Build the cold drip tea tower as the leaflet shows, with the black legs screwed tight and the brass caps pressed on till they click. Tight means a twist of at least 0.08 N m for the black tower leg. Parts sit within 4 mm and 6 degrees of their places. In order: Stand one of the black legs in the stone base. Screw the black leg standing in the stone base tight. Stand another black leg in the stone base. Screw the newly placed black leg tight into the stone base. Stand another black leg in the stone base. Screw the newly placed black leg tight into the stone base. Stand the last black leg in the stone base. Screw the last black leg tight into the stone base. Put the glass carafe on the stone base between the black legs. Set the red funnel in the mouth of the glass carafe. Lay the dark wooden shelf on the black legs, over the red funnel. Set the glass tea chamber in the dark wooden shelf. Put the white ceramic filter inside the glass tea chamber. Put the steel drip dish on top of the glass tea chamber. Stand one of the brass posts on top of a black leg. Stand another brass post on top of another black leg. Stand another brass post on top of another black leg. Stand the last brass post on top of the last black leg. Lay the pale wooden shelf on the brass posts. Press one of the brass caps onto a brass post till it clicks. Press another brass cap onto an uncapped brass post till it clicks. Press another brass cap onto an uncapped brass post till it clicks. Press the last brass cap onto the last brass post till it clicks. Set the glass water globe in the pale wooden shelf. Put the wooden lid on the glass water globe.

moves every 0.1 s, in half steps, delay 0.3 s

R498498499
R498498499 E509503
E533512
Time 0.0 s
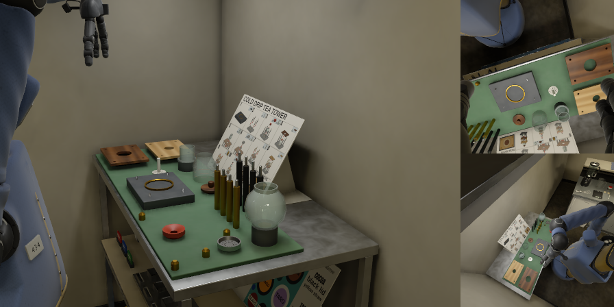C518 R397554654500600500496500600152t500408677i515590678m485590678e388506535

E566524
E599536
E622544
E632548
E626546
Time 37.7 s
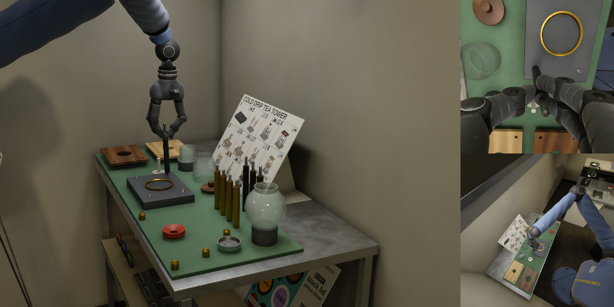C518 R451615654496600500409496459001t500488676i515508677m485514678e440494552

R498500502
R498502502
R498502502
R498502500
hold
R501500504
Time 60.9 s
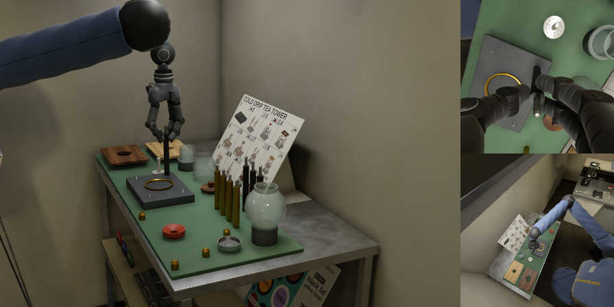C518 R450618656501600500573499568007t500480676i515507678m485510677e452522549

Rt500501500i500502500
Rt500503500i500503500m500503500
Ri500507500m500504500
Ri500507500
hold
Rm500501501
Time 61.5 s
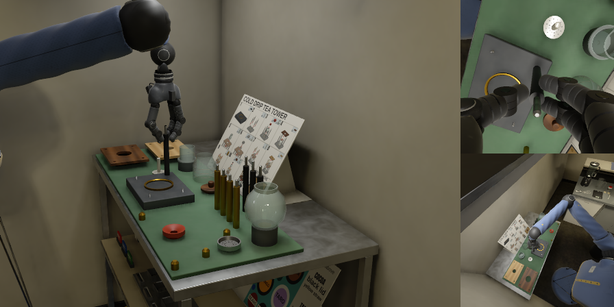C518 R450618656501600500573499568012t500479676i515512678m485515677e452522549

hold
hold
Rt500501501
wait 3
R498498502500498500500
R498498502500480500500t500501499
R498498502500454500500
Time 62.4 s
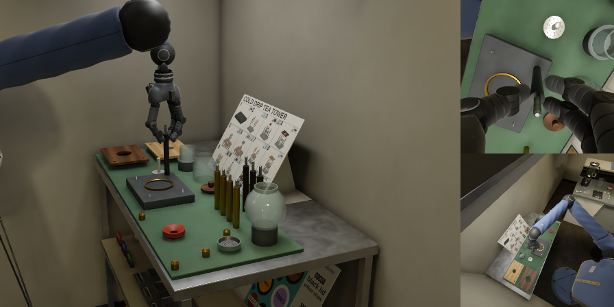C518 R450618656501600500573499568016t500480677i515519678m485518678e452522549

R498498502500442500500
R498496500500438500500
R498496500500438498500
R498498502500440498500
R498498502498440500500
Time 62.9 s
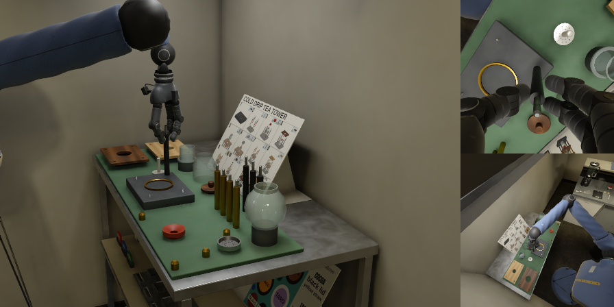C518 R450618656500600500540499591016t500480677i515519678m485518678e451521548

R498498502498438500500
R498498502500438500500
R498498502500440500500
R498498502500440500500
R497498504500438500500
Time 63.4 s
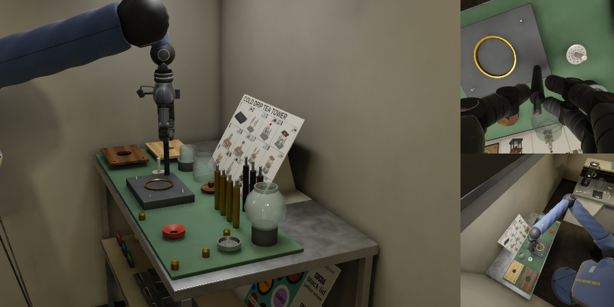C518 R450618656501600501483500599016t500480677i515519678m485518678e451519548

R498496502500438500500
R498496502500440500500
R498498502500440500500
R498498502500438500500
R498498502500438500500
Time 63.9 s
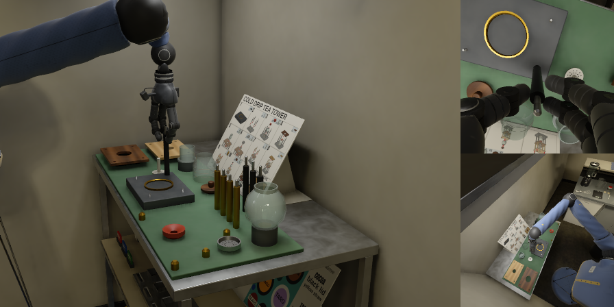C518 R450618656500600501432499574016t500480676i515519678m485518678e450517548

R498498502500438498500
R496498501500440498500
R496498501500440500500
R498498502498438500500
R498496502498438500500
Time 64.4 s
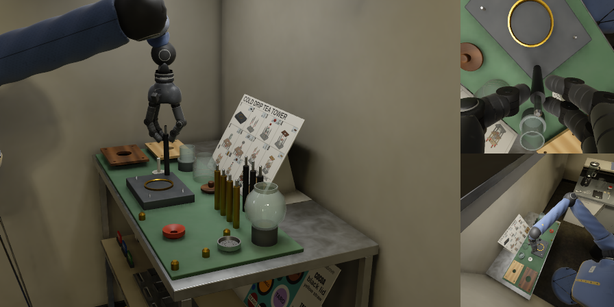C518 R450618655500600501403500524016t500480676i515519678m485518678e450515548

R498496502500440500500
R498498502500440500500
R498498502500438500500
R498498502500438500500
R496498501500442500500
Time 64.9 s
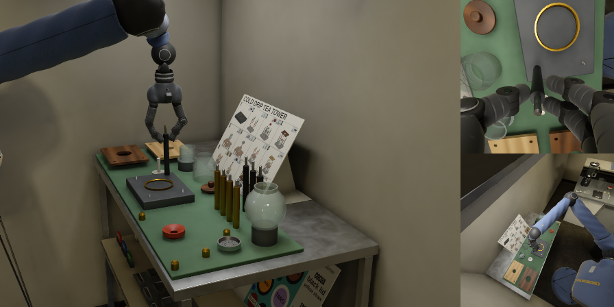C518 R450618655499600500406499467016t500480676i515519678m485518678e449513549

R496498499500460500500
hold
hold
R498496502
Rt500501499
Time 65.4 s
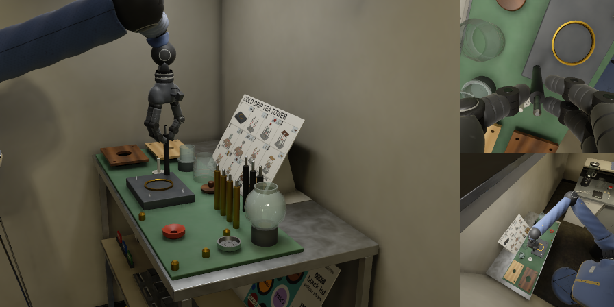C518 R450618655499600500427499431016t500480676i515519678m485518678e448511549

hold
R498498502
hold
Rt500501500
hold
Rt500499501i500498501m500497500
Ri500496501m500495500
Rt500499500i500495500m500495500
Rt500499500i500494500m500494500
Ri500494500m500494500
Ri500494500m500494500
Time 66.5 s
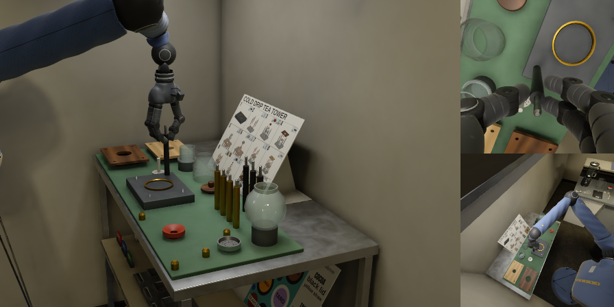C518 R450618655499600500427499432013t500479677i515516679m485514678e448511550

Rt500501500i500497500m500498500
Rt500503499i500498499m500498499
Rt500506498i500496498m500496498
Ri500497498
Rt500506498i500496498m500496498
Rm500496498
hold
Rm500496498
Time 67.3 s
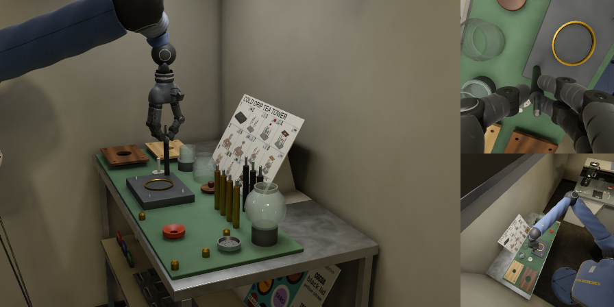C518 R450618655499600500427499432005t500482676i515509678m485509678e448511550

Ri500496498
hold
Rt500506498m500495498
hold
hold
Ri500495498
hold
hold
Rt500506498
hold
Rt500507498
Rm500494498
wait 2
R498496502500512498500
R498496502500542498500
R498498502500568500500
R498498502500578500500
R498496502500580500500
R496498499500578500500
R496498501500578500500
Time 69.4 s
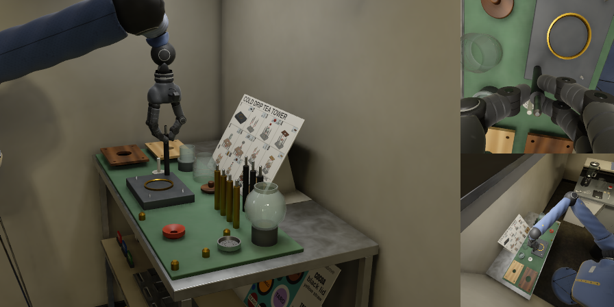C518 R450618655500600500408500462005t500482676i515509678m485509678e449514549

R498496502500580500500
R498496502500580500500
R496498501500578500500
R496498501500578500500
R498496502500580500500
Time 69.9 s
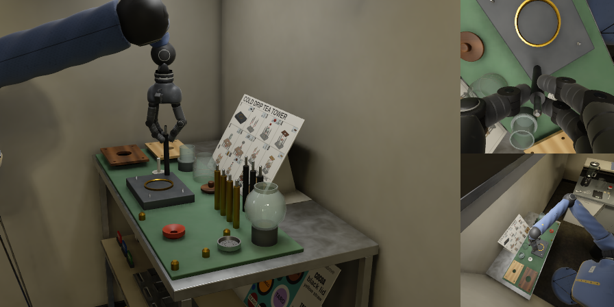C518 R450618655500600501406500535005t500482676i515509678m485509678e451520548

R498498502500580500500
R496498501500578500500
R496496501500578500500
R498498502500578500500
R498498502500580500500
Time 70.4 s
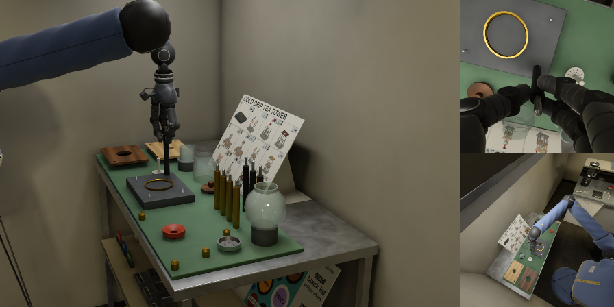C518 R450618656500600501455499589005t500482676i515509678m485509678e452522548

R498496502500580500500
R498498502500578500500
R498498502500578500500
R496496501500580500500
R496496501500568500500
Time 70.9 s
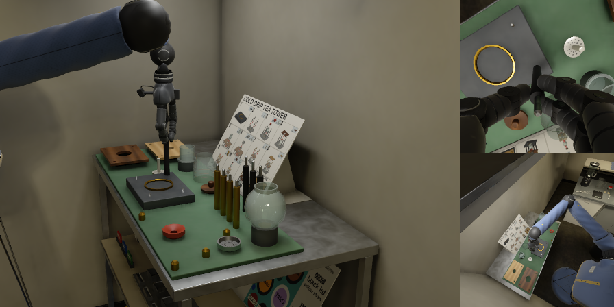C518 R450618656501600501528499596005t500482676i515509678m485509678e452522548

R498498502500536500500
hold
hold
R498498502500500500500t500505498m500495498
Rt500502499i500498499m500498499
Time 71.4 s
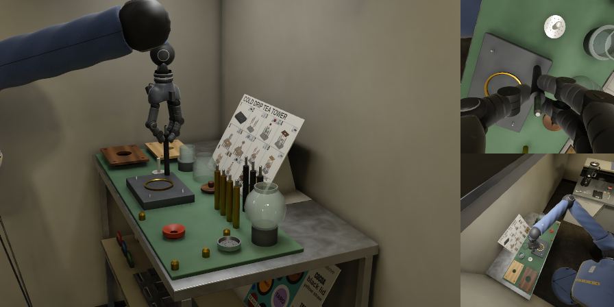C518 R450618656501600500573499568005t500482676i515509678m485509678e452522549

Rt500499500i500501500m500501500
Rt500498500i500502500m500502500
Rt500497500i500503500m500503500
Rt500496500i500504500m500504500
Rt500497500m500504500
Rt500501500
Rt500503500i500505500m500506500
hold
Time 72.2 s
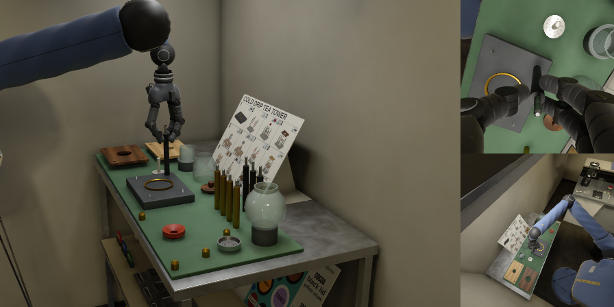C518 R450618656501600500573499568013t500477676i515513678m485512678e452522549

hold
hold
hold
hold
hold
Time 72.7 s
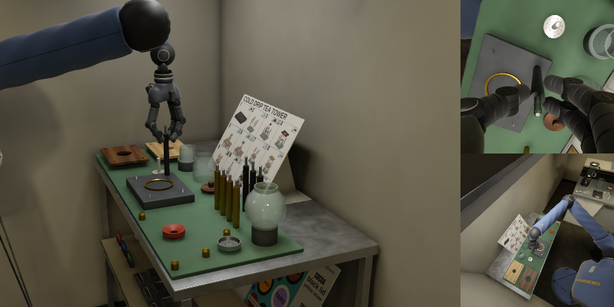C518 R450618656501600500573499568016t500480676i515518678m485519678e452522549

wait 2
R498498502500490500500
R498498502500466500500
R498496502500448500500
R498496502500440500500
R498498502500438500500
R498498502500438498500
R498498502500440498500
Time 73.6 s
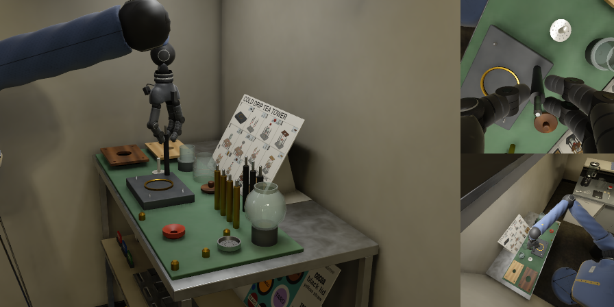C518 R450618656501600500551499586016t500480676i515518678m485519678e451521548

R498498502498440500500
R498498502498438500500
R498498502500438500500
R496498499500440500500
R498498500500440500500
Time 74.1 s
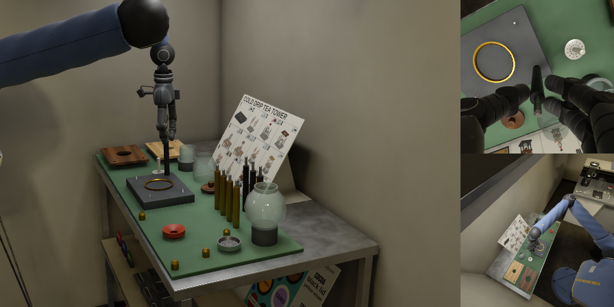C518 R450618656501600500495500600016t500480676i515518678m485519678e451519549

R498496502500438500500
R497496504500438500500
R495498503500440500500
R498498502500440500500
R498498500500438500500
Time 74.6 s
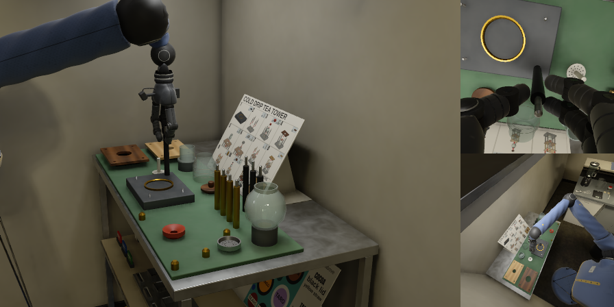C518 R450618655500600501441499581016t500480676i515518678m485519678e450518548

R498498502500438500500
R498498502500440498500
R498498502500440498500
R498496502498438500500
R498496502498438500500
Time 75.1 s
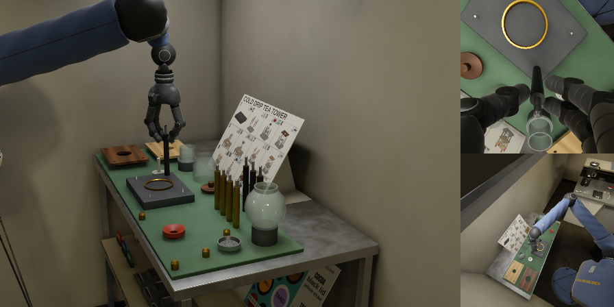C518 R450618655499600501406499535016t500480677i515518678m485519678e450516548

R498498502500438500500
R498498500500440500500
R498498502500440500500
R495498503500438500500
R496498501500438500500
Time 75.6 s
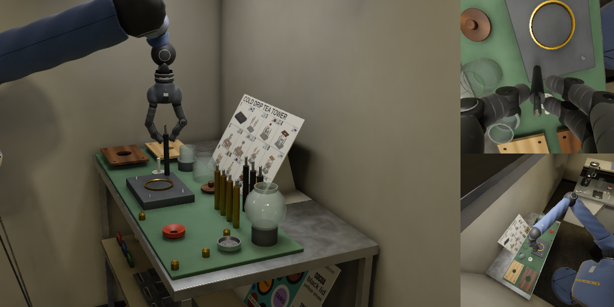C518 R450618655499600500403499478016t500480676i515518678m485519678e449513549

R498496502500450500500
R498498502500472500500
R498498502
hold
hold
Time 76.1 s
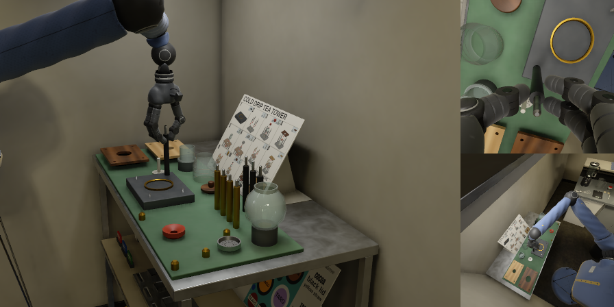C518 R450618655499600500426499432016t500480677i515518678m485519678e448511550

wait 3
Rt500505500i500496500m500495500
hold
Rt500499500i500496500m500495500
R498498500t500499500i500496501m500495500
Ri500496501m500495500
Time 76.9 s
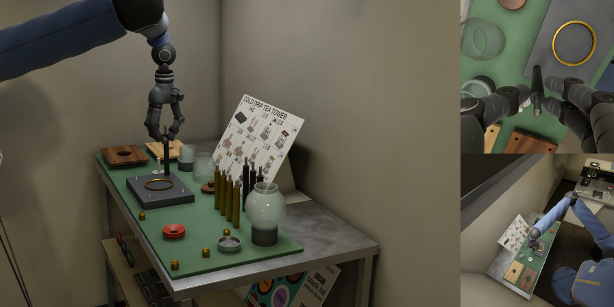C518 R450618655499600500427499432013t500481677i515517678m485517678e448511550

Ri500495500m500495500
Ri500494500m500495500
Rt500504499i500498499m500498499
Rt500506498i500498498m500497498
Rt500507498i500497498
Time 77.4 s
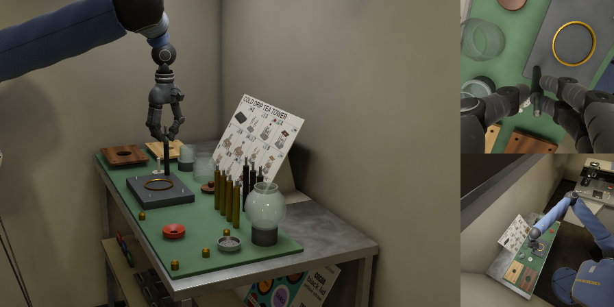C518 R450618655499600500427499432008t500480677i515511679m485510679e448511549

Ri500497498
Rt500506498i500496499m500496499
hold
Rm500496498
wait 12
R498496502500512500500
R498496502500544500500
R498498502500570498500
R498498502500578498500t500507497i500496498m500495498
